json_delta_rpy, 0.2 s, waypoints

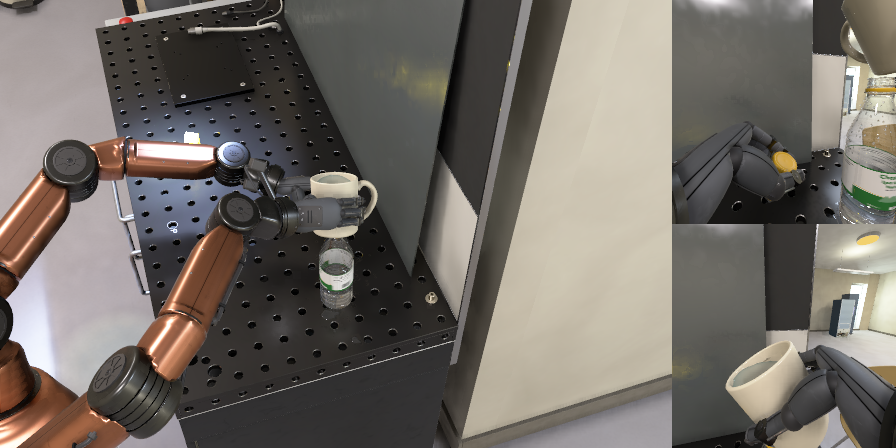R 679 133 276, 55 58 -60, 81 -54 22, 73, tips 12 -11 102, 17 77 107, 3 73 106, -11 75 103. L 690 247 111, 28 -78 -55, -95 -14 -29, 8, tips 14 -22 103, 14 -46 104, 5 -39 51, -8 -37 46. Camera 398 -735 1260, 20 63 -75, 95 -31 0

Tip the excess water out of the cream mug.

{"right": {"position": {"x": -0.7, "y": -0.5, "z": 1.4}, "rotation": {"roll": -0.1, "pitch": 0.0, "yaw": 0.0}, "grip": 0.73, "thumb": {"thumb_x": -0.3, "thumb_y": 15.8, "thumb_z": 3.0}, "index": {"index_x": 0.3, "index_y": -10.8, "index_z": 1.0}, "middle": {"middle_x": 1.9, "middle_y": -16.0, "middle_z": -3.0}, "ring": {"ring_x": 1.1, "ring_y": -5.0, "ring_z": 0.0}}, "left": {"position": {"x": -0.2, "y": -0.1, "z": 0.9}, "rotation": {"roll": -0.3, "pitch": -0.1, "yaw": -0.1}, "grip": 0.00, "thumb": {"thumb_x": 0.9, "thumb_y": -28.0, "thumb_z": -12.0}, "index": {"index_x": 2.5, "index_y": 18.0, "index_z": -7.9}, "middle": {"middle_x": 0.0, "middle_y": 0.7, "middle_z": 1.1}, "ring": {"ring_x": 0.0, "ring_y": -0.1, "ring_z": 0.0}}}
